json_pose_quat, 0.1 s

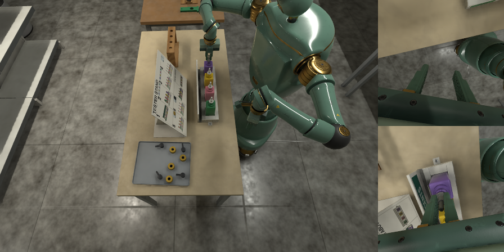R 381 -203 164, 0 0 -100, -94 35 0, 13. L 379 301 211, 1 0 -100, -72 -70 -1, 50. Base. Camera 783 633 1071, -13 -43 -89, -94 34 -3
{"right": {"position": [0.381, -0.203, 0.164], "rotation": [0.002, 0.569, -0.822, -0.001], "gripper": 0.013}, "left": {"position": [0.379, 0.301, 0.211], "rotation": [0.003, -0.921, 0.390, -0.002], "gripper": 0.050}, "base": [0.000, 0.000, 0.000]}

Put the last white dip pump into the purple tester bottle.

{"right": {"position": [0.382, -0.203, 0.165], "rotation": [0.002, 0.570, -0.822, -0.001], "gripper": 0.032}}
